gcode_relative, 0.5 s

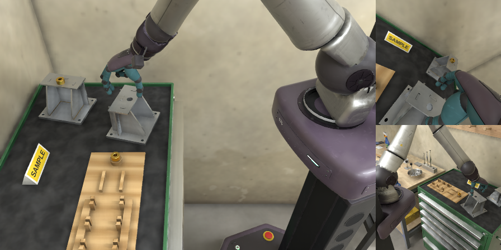R 435 -359 133, -1 -3 -100, 83 -56 1, 69, tips 15 5 124, 24 89 125, 6 89 126, -10 40 64, -21 39 58. Base. Camera 540 406 720, -26 -68 -69, -94 35 0

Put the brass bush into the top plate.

G91 G1 X7.2 Y12.6 Z0.6 A0.5 B-0.1 C0.3 S47.5
M100 (thumb) -0.1 11.9 0.0
M100 (index) -1.0 -12.1 0.0
M100 (middle) 0.1 -11.8 0.0
M100 (ring) 0.0 -0.1 1.2
